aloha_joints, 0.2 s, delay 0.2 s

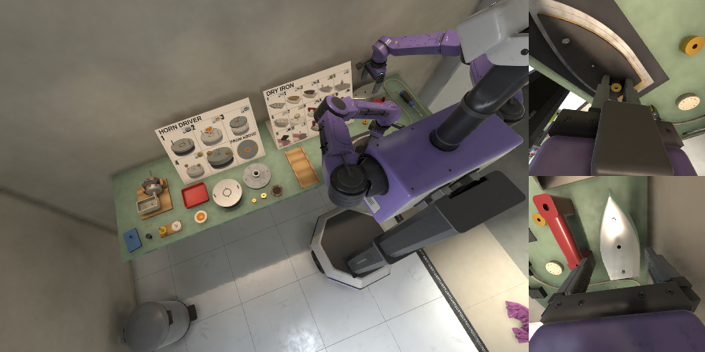R joints 94 39 58 71 83 74 -79, 591 -297 100, 0 0 -100, 100 -7 0, 94. L joints 83 -18 59 77 -71 -71 148, 329 -161 34, 0 0 -100, 52 -85 0, 27. Torso joints 840. Base. Camera -103 511 1108, 42 -11 -90, -42 -90 -9
[1.450, -0.315, 1.031, 1.343, -1.236, -1.241, 2.583, 0.29, 1.634, 0.687, 1.010, 1.239, 1.443, 1.295, -1.379, 1.00, 0.840, 0.000, 0.000, 0.000]

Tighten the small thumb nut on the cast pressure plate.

[1.447, -0.317, 1.031, 1.338, -1.235, -1.243, 2.592, 0.21, 1.633, 0.686, 1.010, 1.239, 1.443, 1.294, -1.379, 1.00, 0.840, 0.000, 0.000, 0.000]
